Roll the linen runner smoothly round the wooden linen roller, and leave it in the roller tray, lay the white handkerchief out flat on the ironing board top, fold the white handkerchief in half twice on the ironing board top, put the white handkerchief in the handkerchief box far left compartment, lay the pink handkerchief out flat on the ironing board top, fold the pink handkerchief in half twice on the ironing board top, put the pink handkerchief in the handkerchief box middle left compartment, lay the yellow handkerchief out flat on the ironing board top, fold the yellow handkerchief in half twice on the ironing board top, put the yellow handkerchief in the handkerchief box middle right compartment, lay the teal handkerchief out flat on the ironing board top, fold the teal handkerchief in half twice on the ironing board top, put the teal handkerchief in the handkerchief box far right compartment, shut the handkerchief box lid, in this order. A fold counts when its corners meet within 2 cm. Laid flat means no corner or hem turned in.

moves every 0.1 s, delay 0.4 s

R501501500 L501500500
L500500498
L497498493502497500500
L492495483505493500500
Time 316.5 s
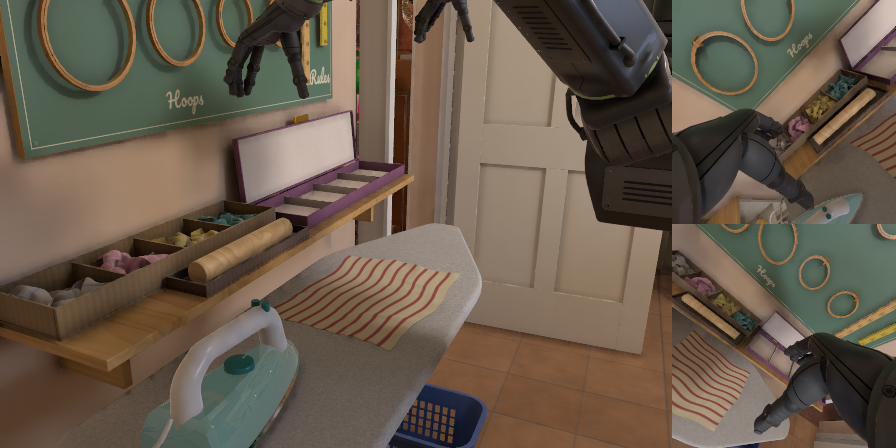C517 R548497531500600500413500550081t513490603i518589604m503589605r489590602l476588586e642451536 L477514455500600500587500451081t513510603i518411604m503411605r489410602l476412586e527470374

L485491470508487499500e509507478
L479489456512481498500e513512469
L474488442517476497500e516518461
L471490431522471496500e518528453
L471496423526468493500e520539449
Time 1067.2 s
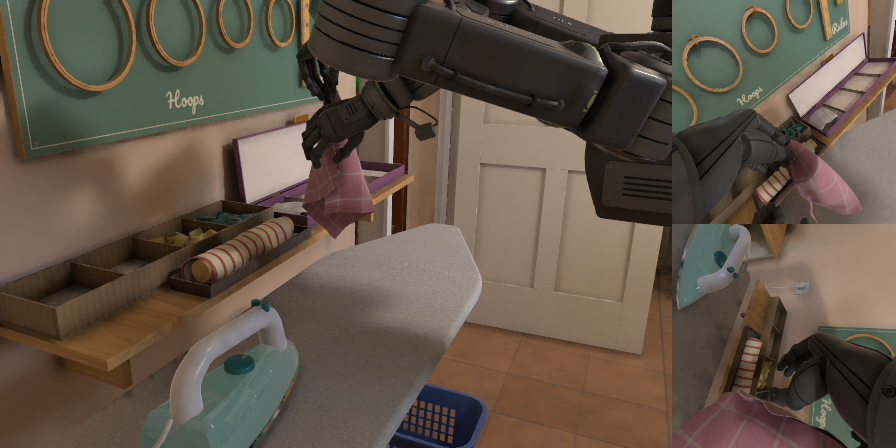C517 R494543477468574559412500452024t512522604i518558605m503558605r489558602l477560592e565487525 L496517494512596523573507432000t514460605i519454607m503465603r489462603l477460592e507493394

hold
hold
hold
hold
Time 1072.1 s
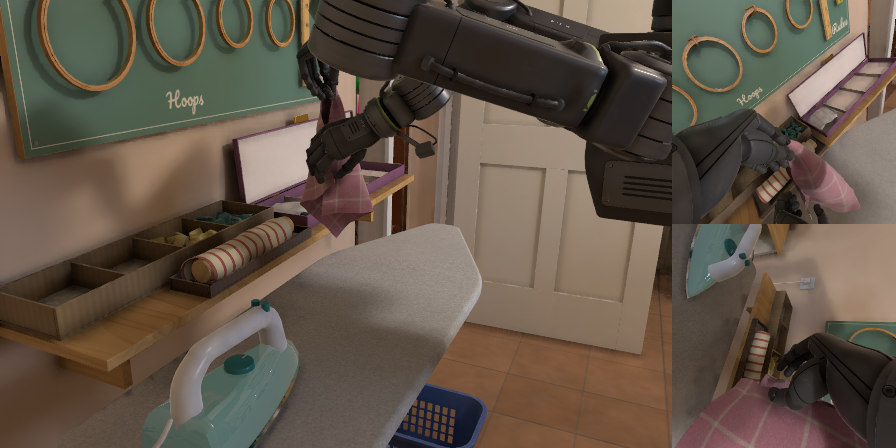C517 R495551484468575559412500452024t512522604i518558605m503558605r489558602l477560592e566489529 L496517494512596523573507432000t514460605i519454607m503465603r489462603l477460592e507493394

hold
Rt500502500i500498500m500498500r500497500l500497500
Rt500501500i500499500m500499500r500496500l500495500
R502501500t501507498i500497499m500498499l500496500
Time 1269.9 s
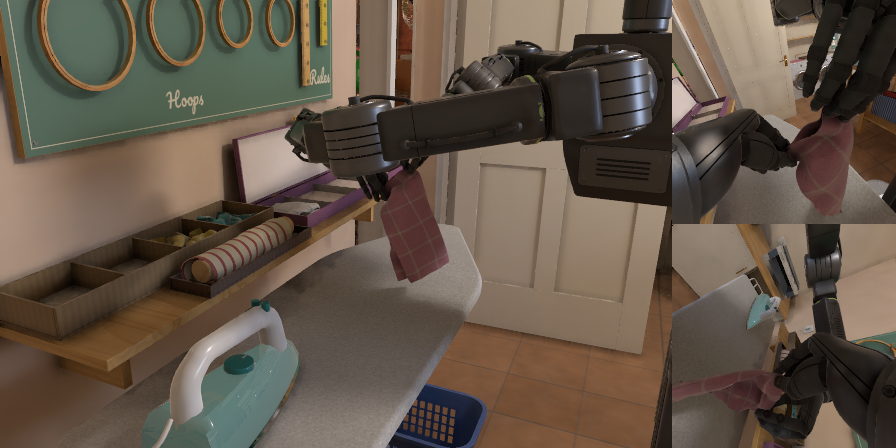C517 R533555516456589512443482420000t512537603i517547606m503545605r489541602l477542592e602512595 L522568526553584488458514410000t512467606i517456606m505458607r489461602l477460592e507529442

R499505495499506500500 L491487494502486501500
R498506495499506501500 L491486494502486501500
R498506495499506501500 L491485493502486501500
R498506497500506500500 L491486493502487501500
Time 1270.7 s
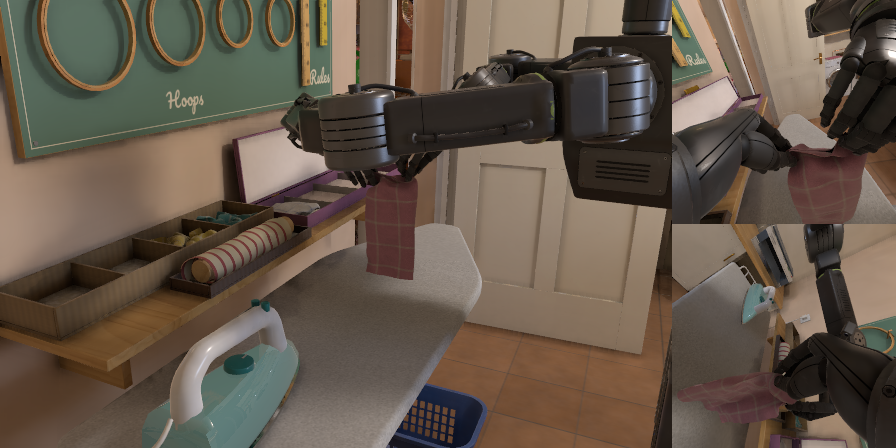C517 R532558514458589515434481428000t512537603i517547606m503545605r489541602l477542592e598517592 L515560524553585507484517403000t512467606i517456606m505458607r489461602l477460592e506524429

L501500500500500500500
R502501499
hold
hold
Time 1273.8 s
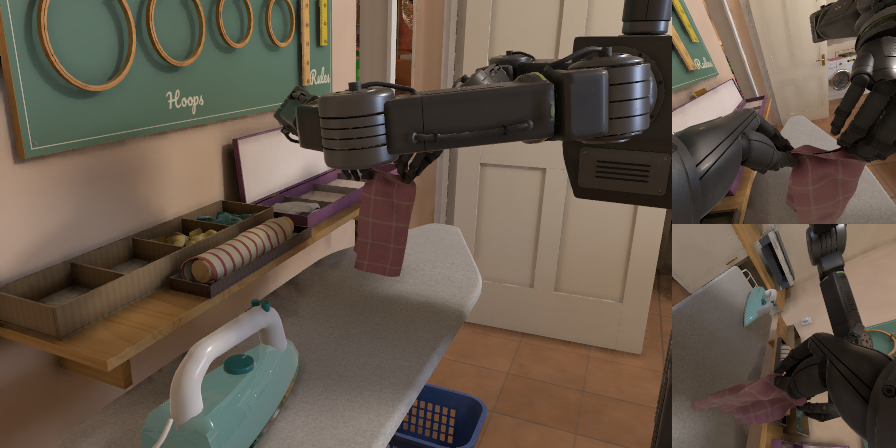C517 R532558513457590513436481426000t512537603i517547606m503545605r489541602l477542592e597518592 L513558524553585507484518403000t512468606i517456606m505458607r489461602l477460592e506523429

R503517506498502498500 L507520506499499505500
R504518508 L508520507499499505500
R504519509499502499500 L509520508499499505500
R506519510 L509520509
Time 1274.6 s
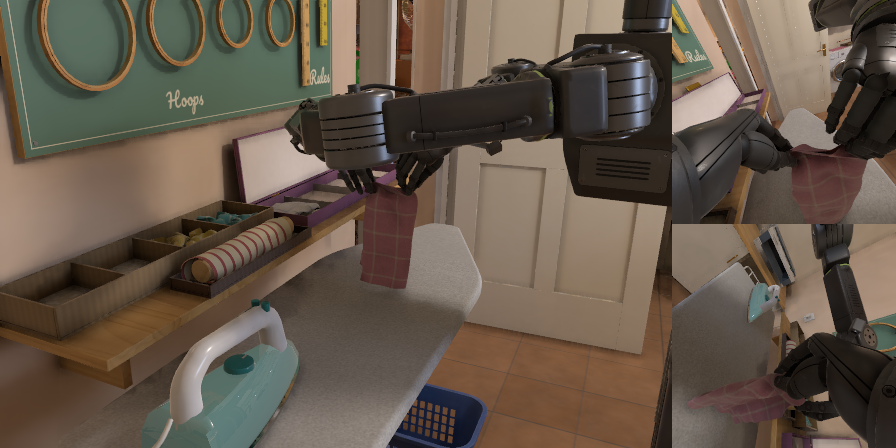C517 R533565516459590512434480427000t512537603i517547606m503545605r489541602l477542592e600522594 L515566527547588506484515403000t512467606i517456606m505458607r489461602l477460592e506524430

R510517516499500501500 L510517516
R511516516499499501500e524504508 L510517517e502505521
R511516517499499501500e524503507 L511517518499500500500
R512517518e526503507 L511517518499500501500
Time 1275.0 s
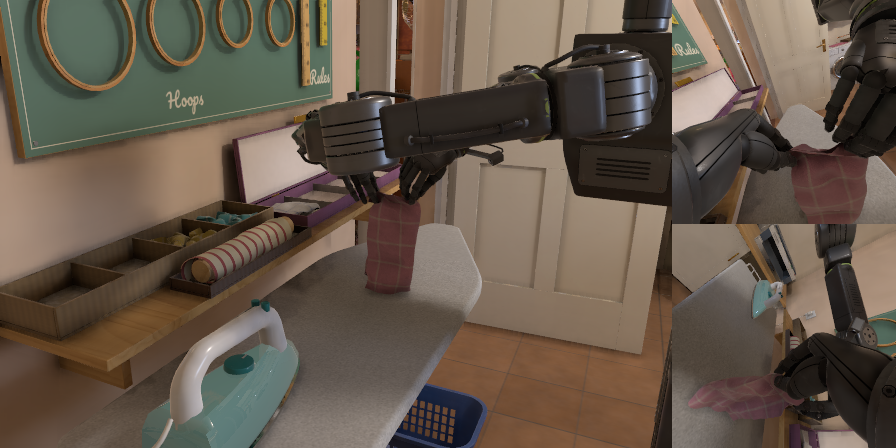C517 R535571520459590512434479428000t512537603i517547606m503545605r489541602l477542592e606526596 L517572531546589505483514402000t512467606i517456606m505458607r489461602l477460592e506527434

R512519519499500501500e527504507 L512518518499501502500
R513519520 L513518518499501502500
R514519520 L513518518499501502500
R513518520 L514517520499500502500
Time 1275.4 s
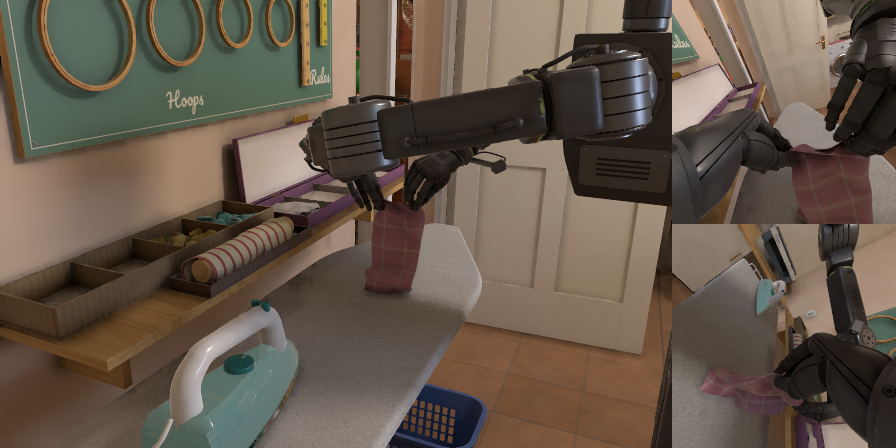C517 R538575525458590511435478428000t512537603i517547606m503545605r489541602l477542592e613528598 L520577536546589503483513402000t512467606i517456606m505458607r489461602l477460592e507529440

R513518520 L514517521499500502500
R513518520499499500500 L513516522499500503500
R513516520 L512515521
R514515520 L513514521
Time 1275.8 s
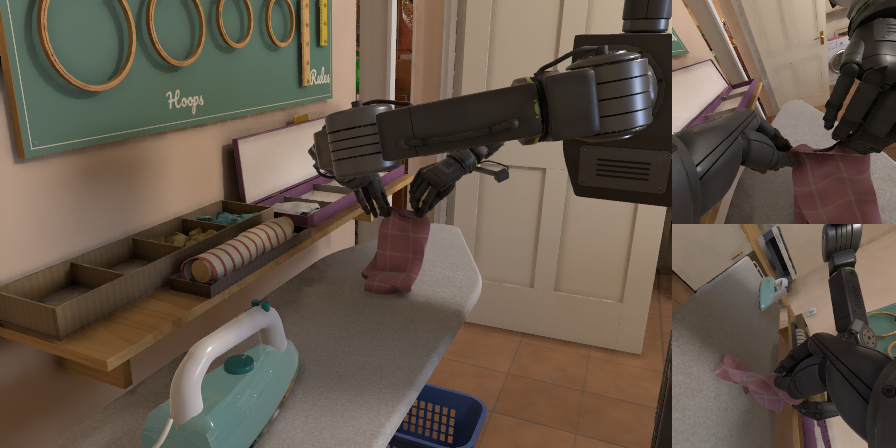C517 R542581531457590510435477428000t512537603i517547606m503545605r489541602l477542592e621529600 L524582542544590502481511402000t512467606i517456606m505458607r489461602l477460592e508531447

R514514520500500501500 L514513521500500502500
R514513521 L514512521500500502500
R513513522 L514511521e509503523
R513512522 L514510521501500502500e510502523
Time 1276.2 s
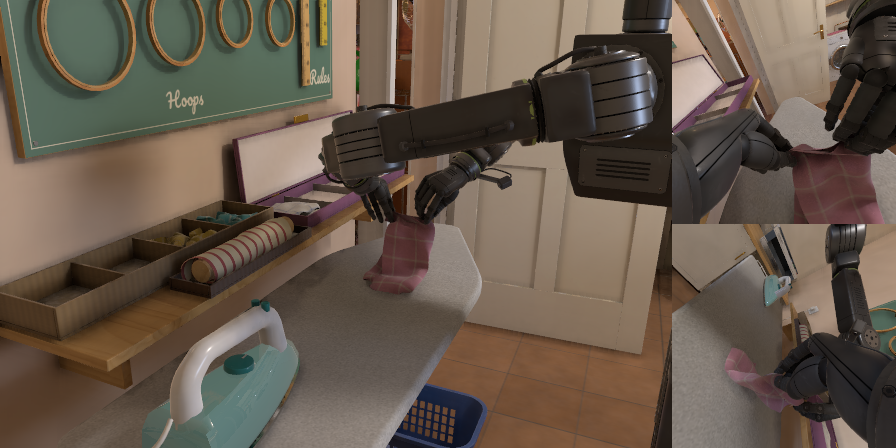C517 R546586538457590509435476427000t512537603i517547606m503545605r489541602l477542592e629529601 L527587549542591500481509402000t512467606i517456606m505458607r489461602l477460592e510533454

R512511521 L513510521501500502500
R513510521 L514509521501500502500
R512509520 L513508520501500502500
R509506515 L510506515
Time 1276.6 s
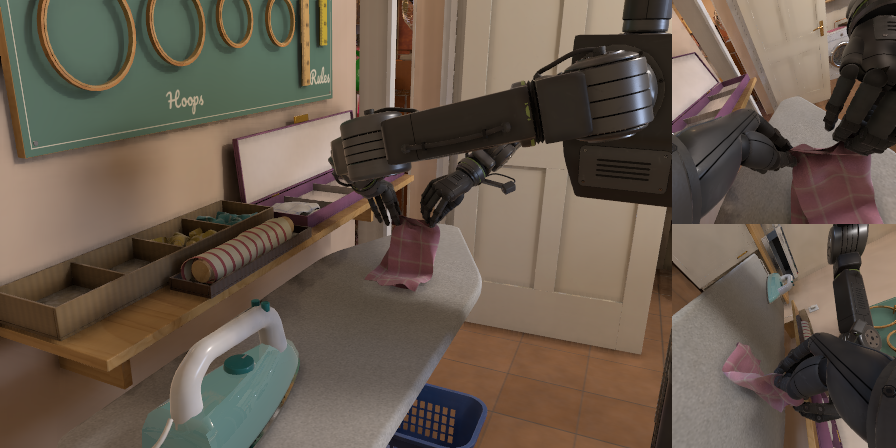C517 R550590544456589509436476427000t512537603i517547606m503545605r489541602l477542592e637529601 L531591555541591500481509402000t512467606i517456606m505458607r489461602l477460592e513535461

R506504509
hold
hold
L500500499
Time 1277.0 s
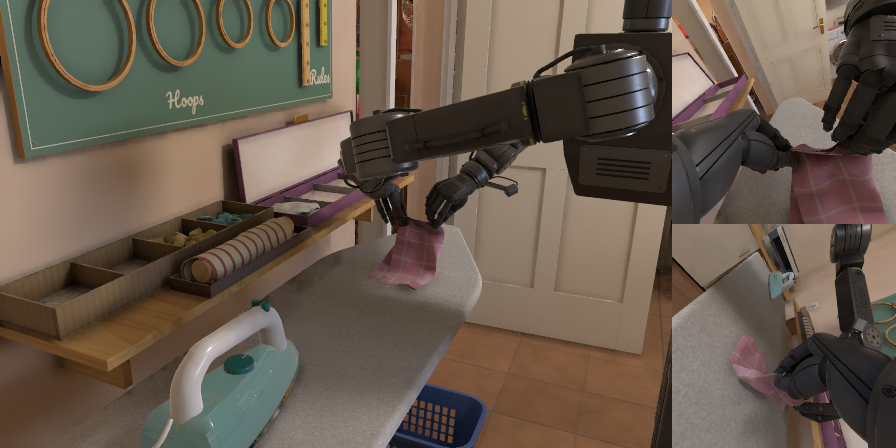C517 R553593551456589509436476427000t512537603i517547606m503545605r489541602l477542592e642527601 L535594562539592501480509402000t512467606i517456606m505458607r489461602l477460592e517536468

hold
hold
R500507497502501498500 L499507498501499501500
R499512495503502496500 L497513496502499502500
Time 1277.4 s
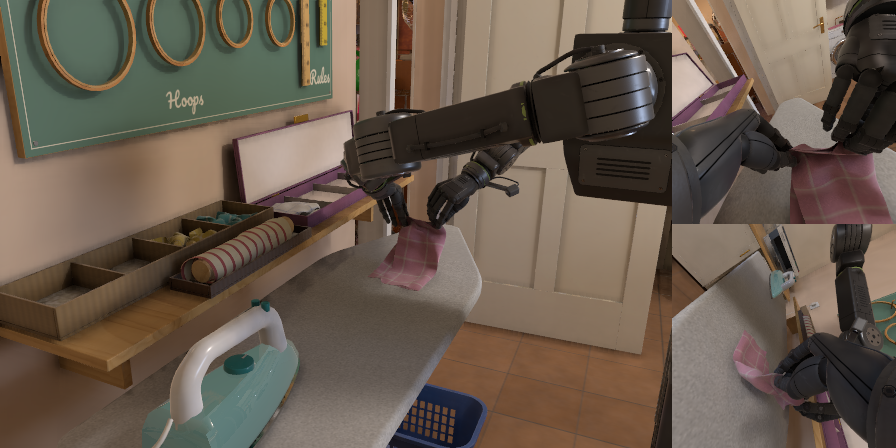C517 R554593553456589509436476428000t512537603i517547606m503545605r489541602l477542592e644526601 L536594563539592501480509402000t512467606i517456606m505458607r489461602l477460592e518537470

R498515493504503495500 L496515493503499503500
R496513491505503494500 L494513491504499503500
R494508488506504494500 L494508487504499504500
R491504484507504493500 L493504484505499504500
R489501480507504493500 L492500479505499505500
R487500477507504492500 L491499476505499505500e486492473
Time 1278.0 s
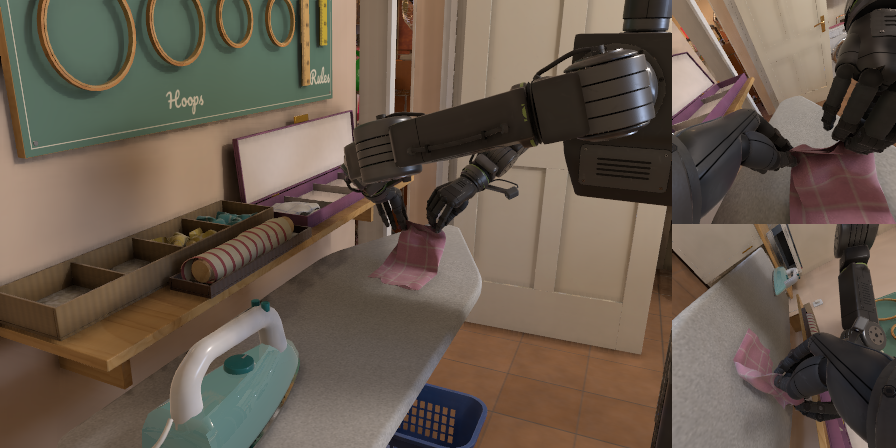C517 R554596552459591511434479428000t512537603i517547606m503545605r489541602l477542592e642527601 L535597563537593503481511402000t512467606i517456606m505458607r489461602l477460592e518538469

R487500476507504493500 L490500475504499505500
R488502477506504494500e460506495 L491502475504499505500
R489504479505503494500 L492504476504500506500
R490506480505503495500 L493507478503500506500
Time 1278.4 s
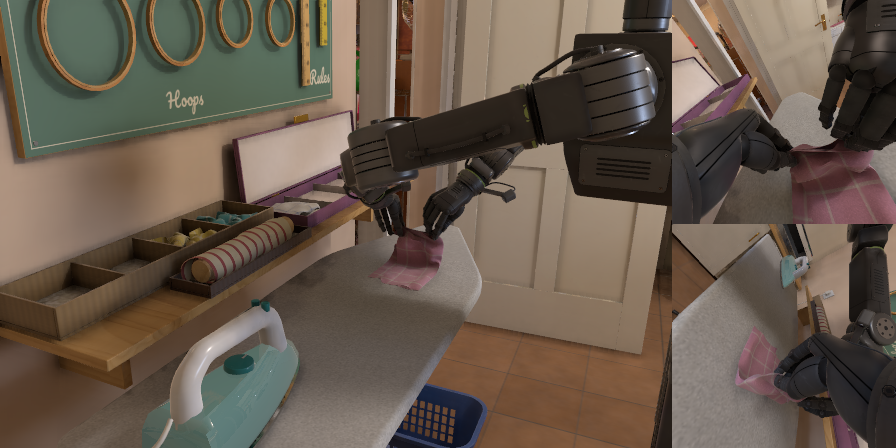C517 R552598548466592519430489430000t512537603i517547606m503545605r489541602l477542592e635530601 L533599559533594507481514403000t512468606i517456606m505458607r489461602l477460592e516539463

R489508481505503495500 L493509479503500506500
R489510481505503495500m501495498 L493510480503499506500
R488511481505503495500 L494510481503500505500
R488512481505502495500 L495511481503500504500
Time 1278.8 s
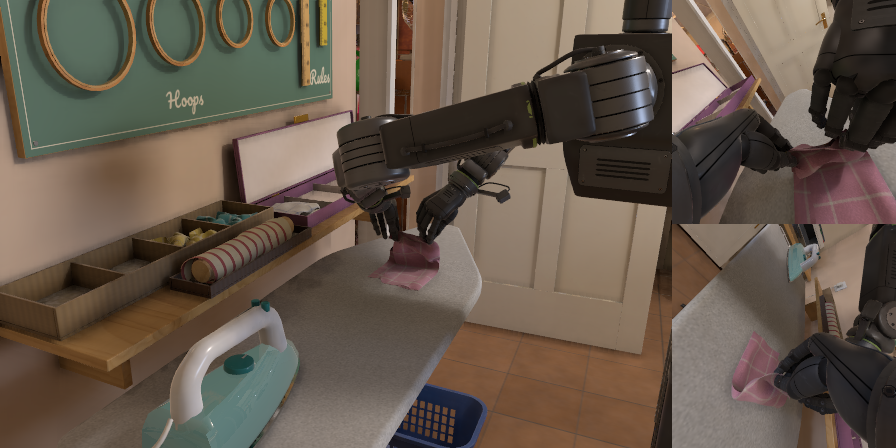C517 R548599542474593526427498432000t512538603i517547606m503545605r489541602l477542592e623532599 L530599552528595512482518403000t512468606i517456606m505458607r489461602l477460592e512537455

R489512482504502496500 L495511481503500504500
R490512483504502496500 L496512481503500503500
R491512485504502496500 L495513482503500504500
R492512486504503496500 L496514483503500504500
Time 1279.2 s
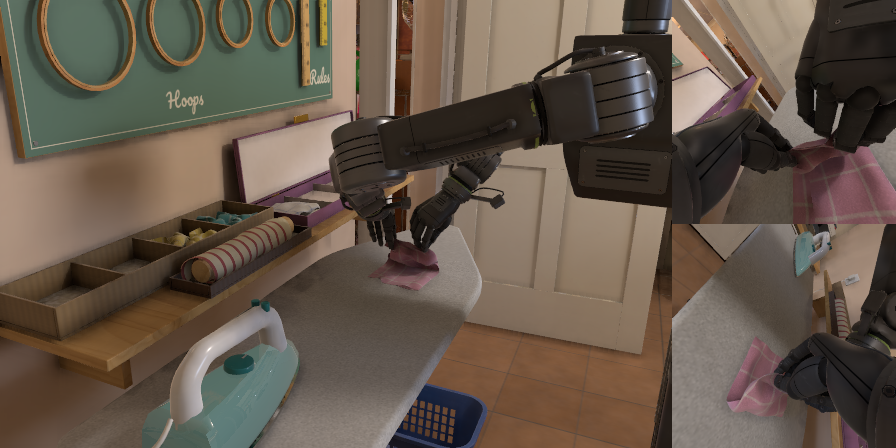C517 R544601537480593532425506435000t512538603i517547606m503545605r489541602l477542592e612535596 L527602546521596516481520404000t512468606i517456606m505458607r489461602l477460592e510536449

R493512487504502496500 L496514485e500504488
R494512488503502497500 L498514487502500503500e500503491
R495513489503501498500 L499513489501500503500e501503493
R496513490502501498500 L499513490501500503500e501504493
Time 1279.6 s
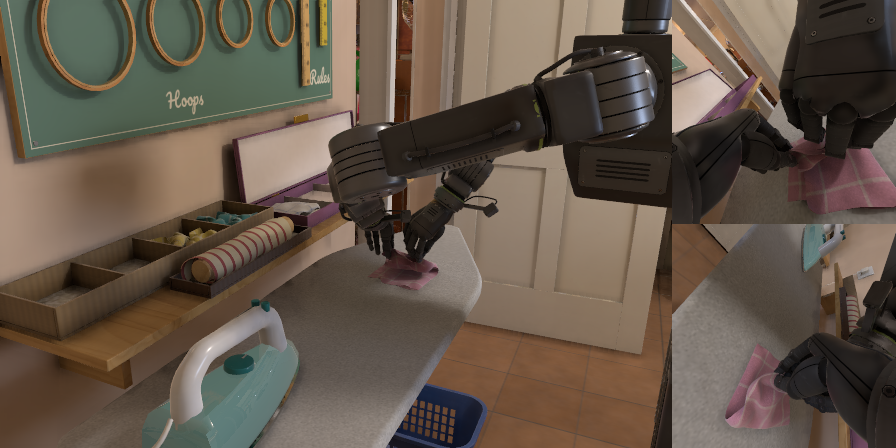C517 R541605531486592537423513437000t512538603i517547606m504545605r489541602l477542592e601539590 L525605540517597519480522405000t512468606i517456606m505458607r489461602l477460592e510539442

L500510493e501503495
Le501502497
L500503497500500501500
hold
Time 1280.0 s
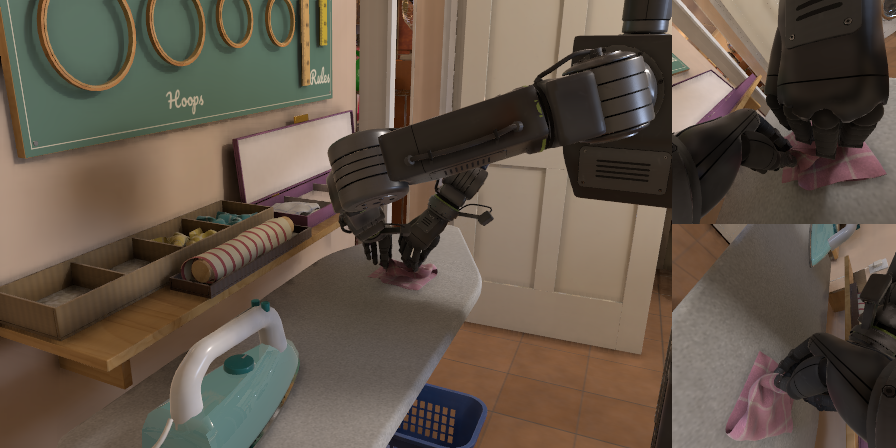C517 R539608528490591540423518439000t512538603i517547606m504545605r489541602l477542592e597541587 L524609536514597521479524405000t512468606i517456606m505458607r489461602l477460592e510540440

R501501499 L501501499
hold
hold
L502503499504500500500
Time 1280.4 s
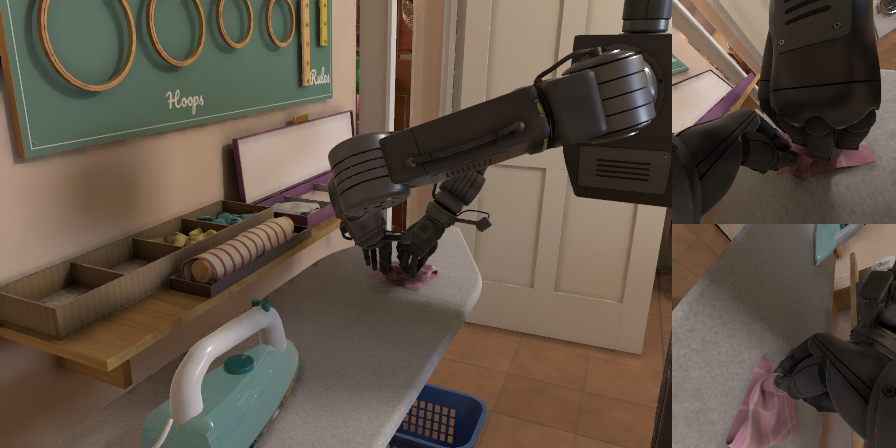C517 R538610527491591541423519440000t512538603i517547606m504545605r489541602l477542592e595542585 L524611535513597522479524405000t512468606i517456606m505458607r489461602l477460592e510540439

L503505498507499501500
L504507497509499501500
L503507496510499501500
hold
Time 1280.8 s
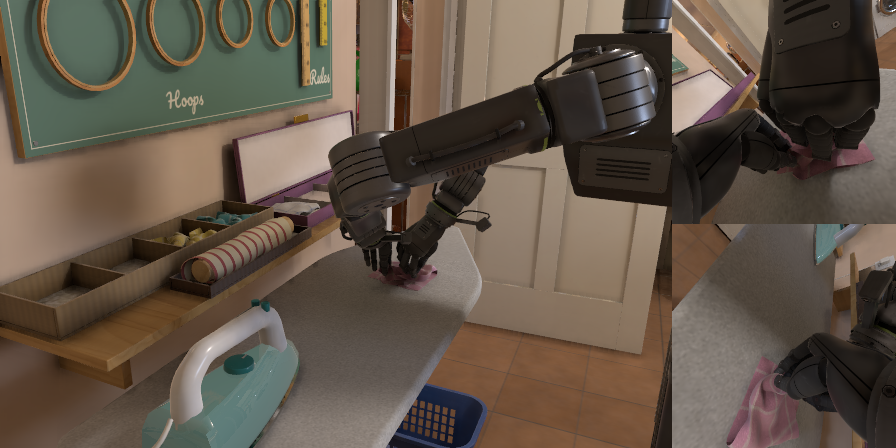C517 R538611526491591541423519440000t512538603i517547606m504545605r489541602l477542592e595542585 L524612535512597521479524405000t512468606i517456606m505458607r489461602l477460592e510540439

hold
hold
hold
hold
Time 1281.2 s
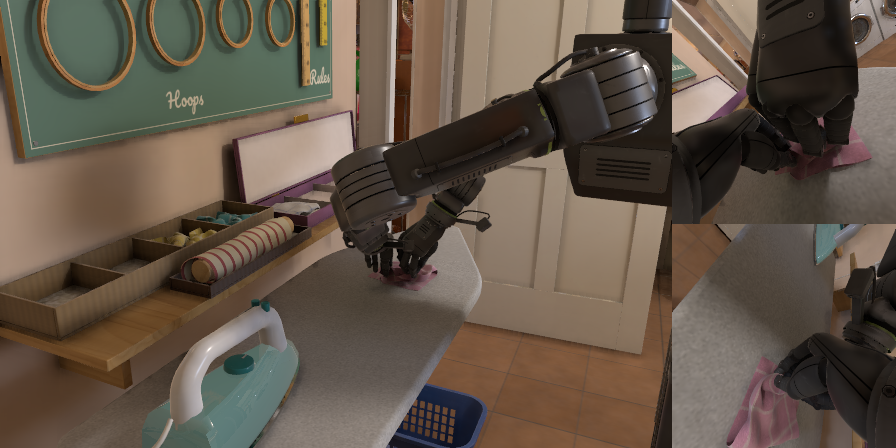C517 R538611526491591541423519440000t512538603i517547606m504545605r489541602l477542592e595542585 L524613534511595529479531407000t512467606i517456606m505458607r489461602l477460592e512545435

hold
hold
hold
L502501500
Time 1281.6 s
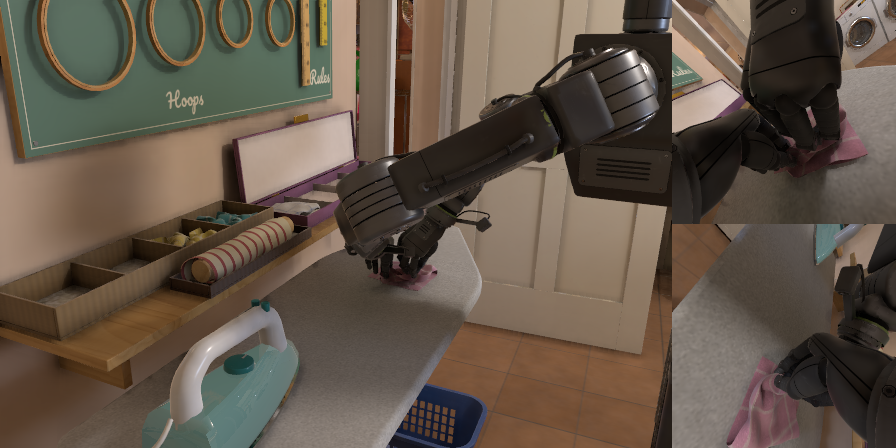C517 R538611526491591541423519440000t512538603i517547606m504545605r489541602l477542592e595542585 L524613534511594532479534408000t512468606i517456606m505458607r489461602l477460592e513548433

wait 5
R501501500 L501501500
L500501502
L498501503
L497501505
L496501506
L496501506
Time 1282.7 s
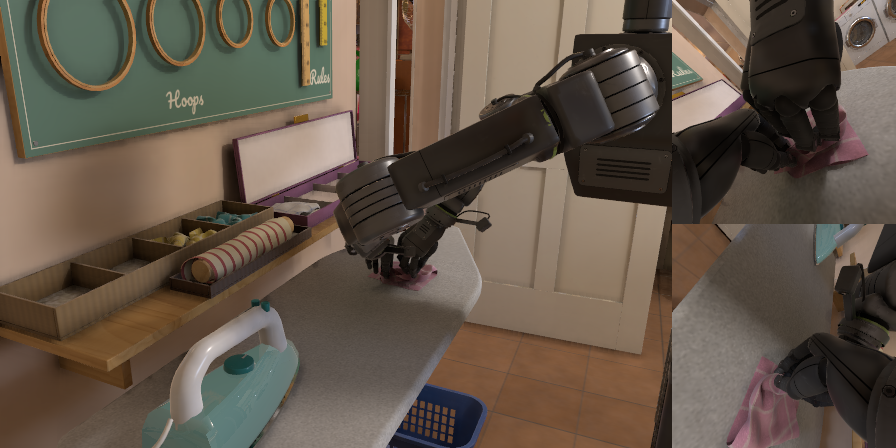C517 R538611526491591541423519440000t512538603i517547606m504545605r489541602l477542592e595542585 L524613534511594532479534408000t512468606i517456606m505458607r489461602l477460592e513548433

L496501506
L496500506
L496501506
L496501506
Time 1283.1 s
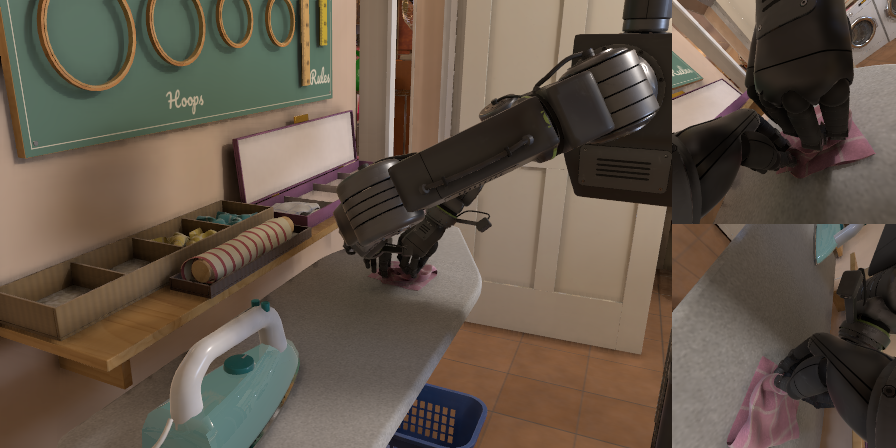C517 R538611526491591541423519440000t512538603i517547606m504545605r489541602l477542592e595542585 L523613535511594532479534408000t512468606i517456606m505458607r489461602l477460592e513549433

L495501506
L497501505
hold
hold
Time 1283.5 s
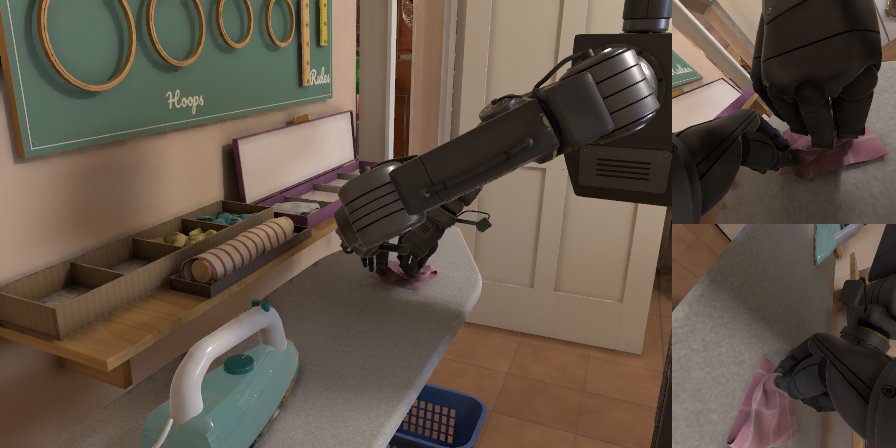C517 R538611526491591541423519440000t512538603i517547606m504545605r489541602l477542592e595542585 L522613537511594532479534408000t512468606i517456606m505458607r489461602l477460592e514550435

hold
hold
hold
L503498496501500501500
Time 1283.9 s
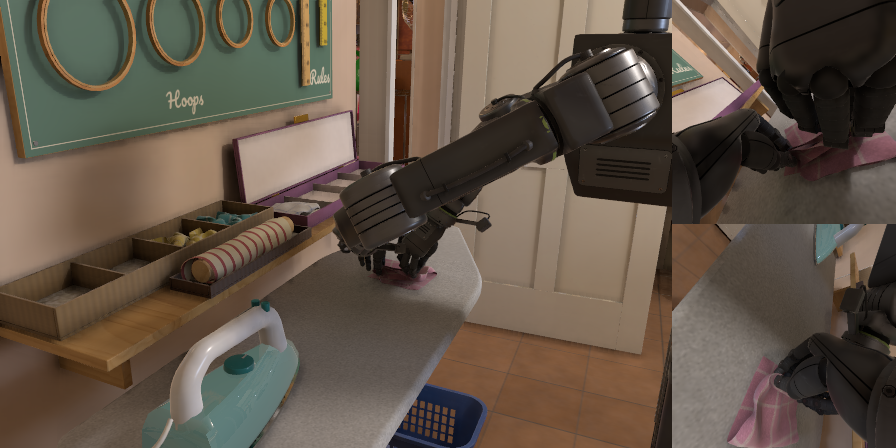C517 R538611527491591541423519440000t512538603i517547606m504545605r489541602l477542592e595542585 L521613539511594532479534408000t512468606i517456606m505458607r489461602l477460592e514551436

L505495493
L507496490
L508498490
L508501491
L508504492
L506504494
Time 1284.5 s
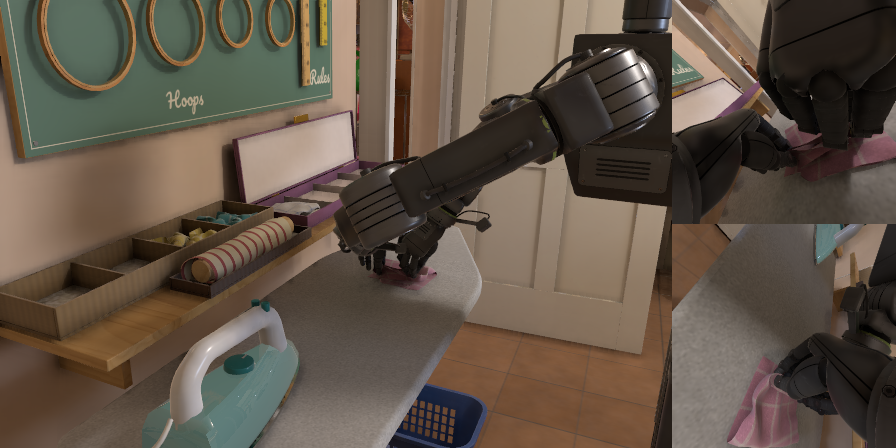C517 R538611527491591541423519440000t512538603i517547606m504545605r489541602l477542592e595542585 L521613538511594533479534408000t512468606i517456606m505458607r489461602l477460592e514550436

hold
hold
hold
hold
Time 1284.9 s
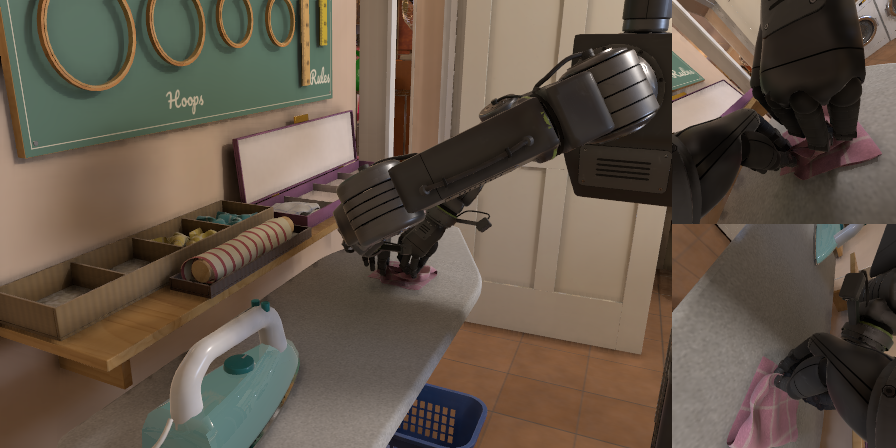C517 R538611526491591541423519440000t512538603i517547606m504545605r489541602l477542592e595542585 L523612535510594533479535409000t512468606i517456606m505458607r489461602l477460592e513549433

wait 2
L501502499
L501503499
L500504500
L500504500
L501505500
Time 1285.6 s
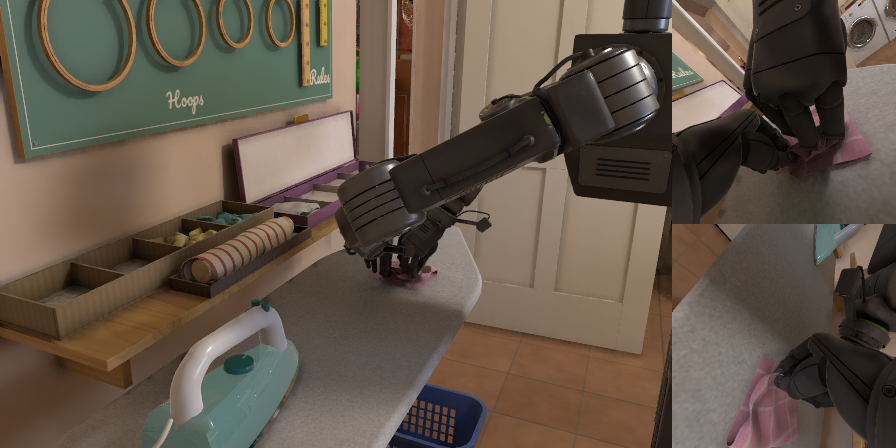C517 R538611526491591541423519440000t512538603i517547606m504545605r489541602l477542592e595542585 L524613534511594533479535409000t512468606i517456606m505458607r489461602l477460592e513549433

L501506500
L501500500
hold
hold
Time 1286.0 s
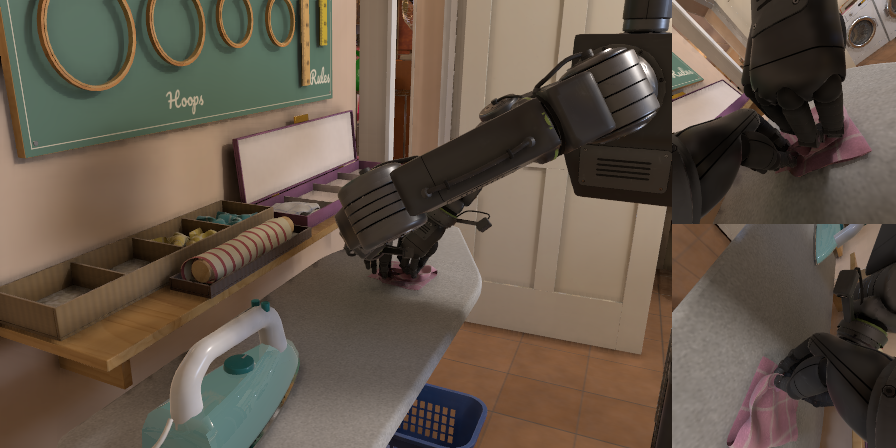C517 R538611526491591541423519440000t512538603i517547606m504545605r489541602l477542592e595542585 L524614534511594533479535409000t512468606i517456606m505458607r489461602l477460592e514550432

hold
hold
hold
L502500498505501500500
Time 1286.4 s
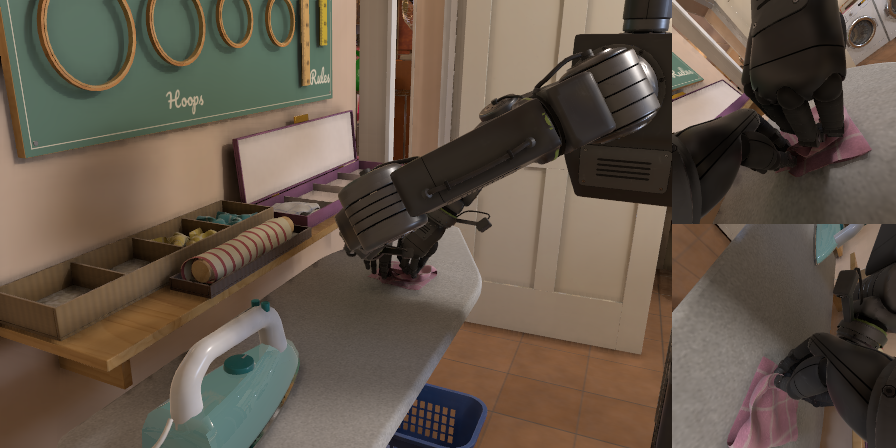C517 R538611526491591541423519440000t512538603i517547606m504545605r489541602l477542592e595542585 L523613534510594533479535409000t513468606i517456606m505458607r489461602l477460592e514550432

L503500497509501500500
L503500495513502500500
L501499495515502500500
L500499494516502500500
L500499494515502500500
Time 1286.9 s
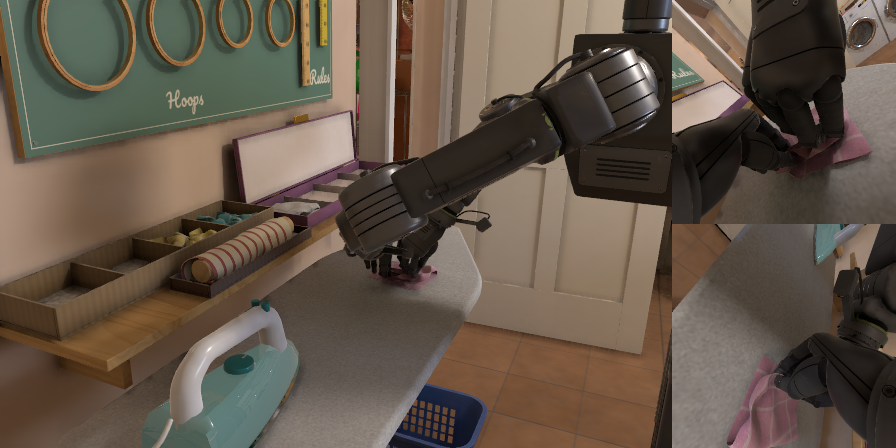C517 R538611527491591541423519440000t512538603i517547606m504545605r489541602l477542592e595542585 L524613535511593535479536409000t513468606i517456606m505458607r489461602l477460592e514550432

L500500495512501500500
hold
hold
hold
